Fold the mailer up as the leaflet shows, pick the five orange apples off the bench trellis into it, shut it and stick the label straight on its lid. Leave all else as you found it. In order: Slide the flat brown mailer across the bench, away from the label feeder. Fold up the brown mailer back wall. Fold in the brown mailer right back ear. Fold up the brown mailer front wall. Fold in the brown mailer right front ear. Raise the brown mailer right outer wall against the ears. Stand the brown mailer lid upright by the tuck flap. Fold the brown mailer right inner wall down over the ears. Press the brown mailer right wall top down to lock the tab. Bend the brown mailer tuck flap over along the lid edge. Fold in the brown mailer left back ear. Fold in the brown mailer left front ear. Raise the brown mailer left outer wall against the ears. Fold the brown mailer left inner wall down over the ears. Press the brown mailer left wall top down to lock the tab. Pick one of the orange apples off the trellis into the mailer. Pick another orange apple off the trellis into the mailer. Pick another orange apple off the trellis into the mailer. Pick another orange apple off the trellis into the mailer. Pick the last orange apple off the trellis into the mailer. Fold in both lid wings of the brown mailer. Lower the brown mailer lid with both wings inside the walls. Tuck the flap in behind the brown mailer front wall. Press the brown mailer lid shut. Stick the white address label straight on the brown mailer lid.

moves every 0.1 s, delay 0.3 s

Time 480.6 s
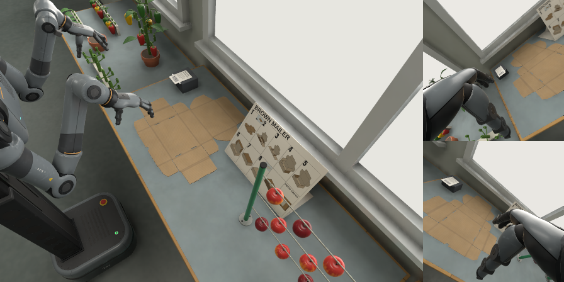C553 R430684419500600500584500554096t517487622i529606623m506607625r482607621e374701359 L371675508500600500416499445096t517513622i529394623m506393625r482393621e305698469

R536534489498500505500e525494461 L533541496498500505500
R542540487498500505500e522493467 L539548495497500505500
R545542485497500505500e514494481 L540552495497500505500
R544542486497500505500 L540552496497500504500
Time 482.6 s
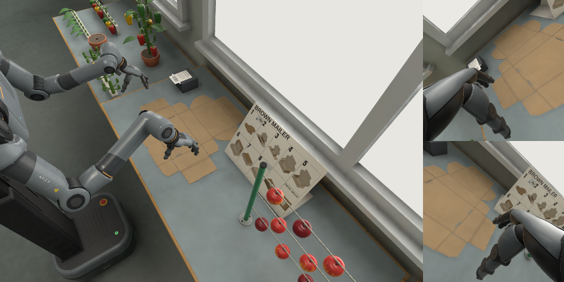C553 R471724406482598489582521553096t517487622i529606623m506607625r482607621e393695345 L408724504483598489418479447096t517513622i529394623m506393625r482393621e315697470

Le497497508
Le491493522
L500500500e488488531
Le487485533
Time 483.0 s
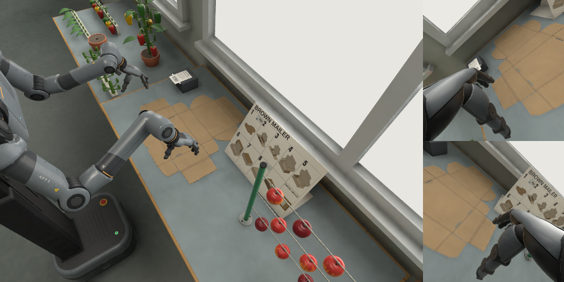C553 R471724406482598489582521553096t517487622i529606623m506607625r482607621e393695345 L408724504483598488418479446096t517513622i529394623m506393625r482393621e314696471

L499500500e488482533
Le490480532
Le492478531
L500500500e494477529
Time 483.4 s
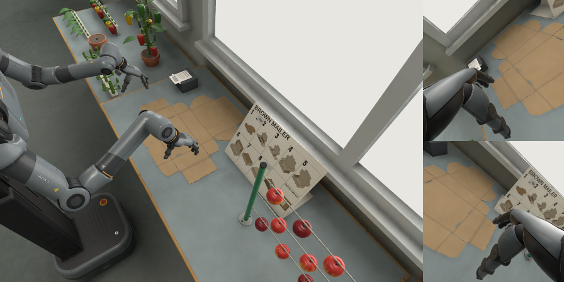C553 R471724406482598489582521553096t517487622i529606623m506607625r482607621e393695345 L408724504483598489418480446096t517513622i529394623m506393625r482393621e309690485

L499501501e496483520
hold
hold
L500499499
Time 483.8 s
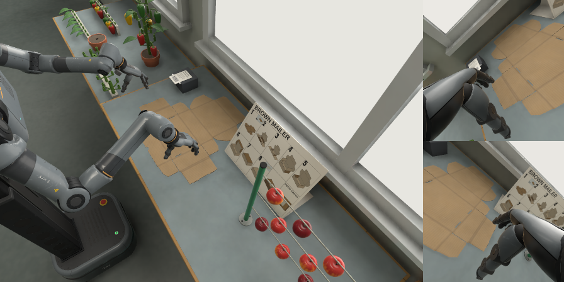C553 R471724406482598489582521553096t517487622i529606623m506607625r482607621e393695345 L408724504483598489418480446096t517513622i529394623m506393625r482393621e306681496

hold
hold
Re507494487
R500499500e515488475
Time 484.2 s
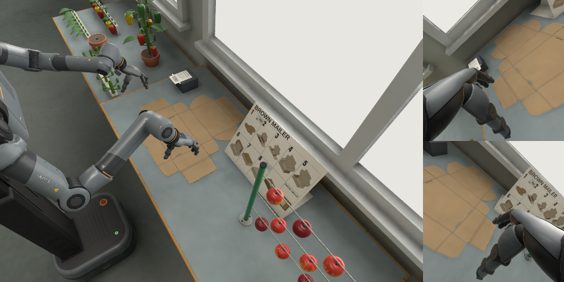C553 R471724406482598489582521553096t517487622i529606623m506607625r482607621e393695345 L408724504483598489418480447096t517513622i529394623m506393625r482393621e306681497

Re519483471
Re520481472
Re520478473
Re519476476
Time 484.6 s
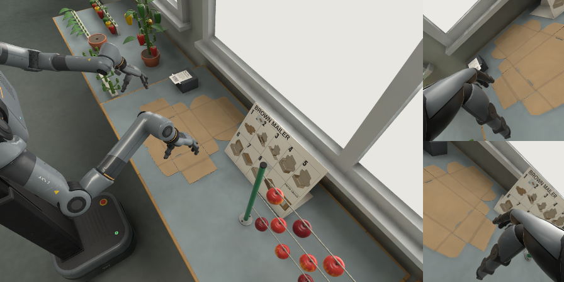C553 R471724406482598489582521553096t517487622i529606623m506607625r482607621e399690336 L408724504483598489418480447096t517513622i529394623m506393625r482393621e306681497

Re519474478
Re519472480
Re515477485
hold
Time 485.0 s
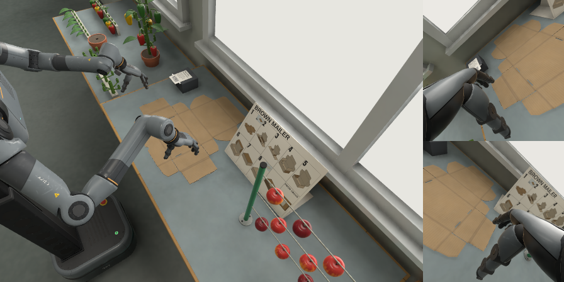C553 R471724406482598489582521553096t517487622i529606623m506607625r482607621e408680326 L408724504483598489418480447096t517513622i529394623m506393625r482393621e306681497

hold
hold
hold
hold
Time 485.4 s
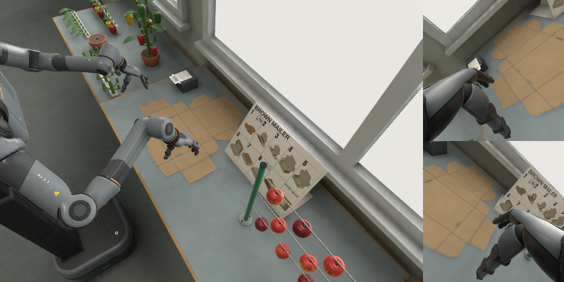C553 R471724406482598489582521553096t517487622i529606623m506607625r482607621e412674322 L408724504483598489418480447096t517513622i529394623m506393625r482393621e306681497

R509510505 L509510506
R520521512 L519521512
R529531519 L529532518
R534538523 L535538523
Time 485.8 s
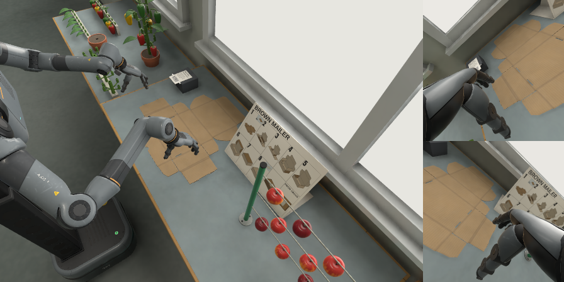C553 R472726407482598489582521553096t517487622i529606623m506607625r482607621e412674324 L410726505483598489418480447096t517513622i529394623m506393625r482393621e307681496

R536540524 L536540524
R535539523 L535539523
R530537521 L531536521
R526535518e508489555 L527534518e547485483
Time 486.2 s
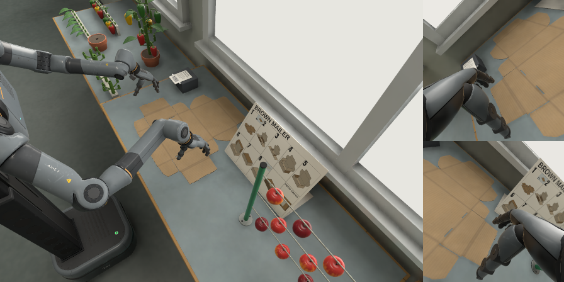C553 R486741416481598489582522553096t517487622i529606623m506607625r482607621e417677341 L423741513482598488418478447096t517513622i529394623m506393625r482393621e323681493

R518532512e504488549 L518532512e540486483
R509530505 L508530507
R501522501 L501521502
R499508499 L499508500
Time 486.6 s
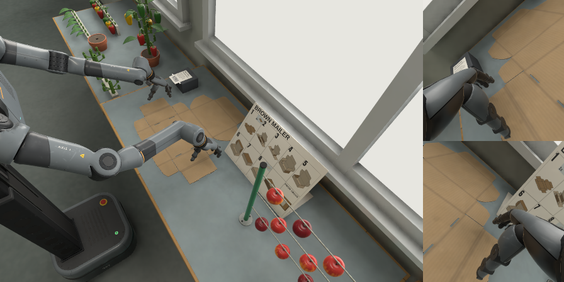C553 R498757423481598489582522553096t517487622i529606623m506607625r482607621e420673365 L435757521482598488418478447096t517513622i529394623m506393625r482393621e343675486

hold
hold
hold
hold
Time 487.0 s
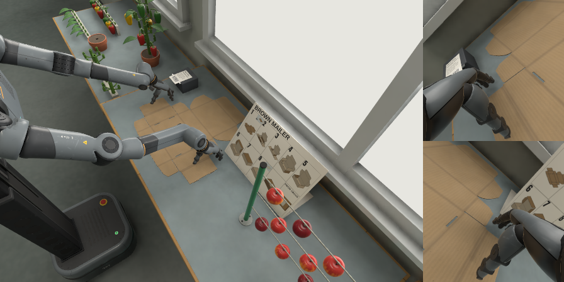C553 R498762423482598489582521553096t517487622i529606623m506607625r482607621e419672372 L435763521483598488418479447096t517513622i529394623m506393625r482393621e347674482

hold
hold
hold
R499509499 L499507498
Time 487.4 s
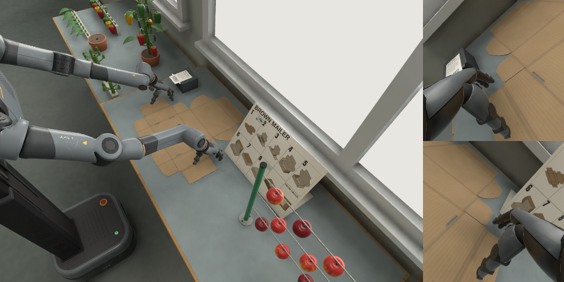C553 R498763424482598489582521553096t517487622i529606623m506607625r482607621e419672372 L435763521483598488418479447096t517513622i529394623m506393625r482393621e347674482

R495517498500499501500 L498513495
R488515501500498501500e492507504 L495510494
R490504494500500500500e491523475 L491504493
R489502488499501501500e489526467 L488503491
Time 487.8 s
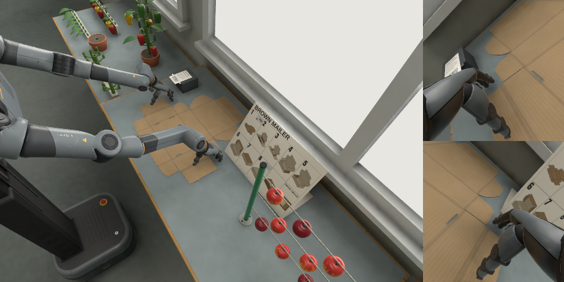C553 R497766423482598489582521554096t517487622i529606623m506607624r482607621e418670378 L435765520483598488418479447096t517513622i529394623m506393625r482393621e349674480

R489502485 L486503491m500503501
R483502485m500497501 L482503489m500504501
R475502481499501501500m500496502 L475503484
R467502477m500495502 L467503479499501502500m500505501
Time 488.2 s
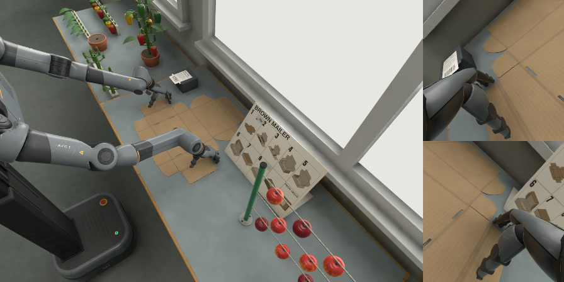C553 R493766420484598489582520554096t517487622i529606623m506610624r482607621e414680366 L431766517484598489418481447096t517513622i529394623m506390624r482393621e339680484

R463502474m500494502 L462503477m500506502
R462502473499501502500m500494501 L462503476
R463503474 L464504477m500505502
R463503475499501502500 L464504477498501502500m500505501e463505502
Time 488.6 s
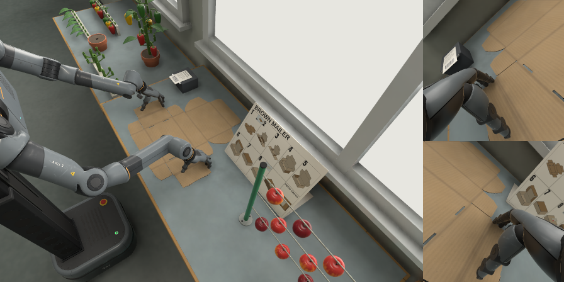C553 R481766412484598489583519553096t517487622i529606623m506609625r482607621e404689347 L419765509484598490417481447096t517513622i529394623m506391624r482393621e321686487

R463503474 L463504477e463502501
R462503474499501502500 L462504476e464502498
R462503474499501502500 L462504476
R462503474499501502500 L462504476499501502500
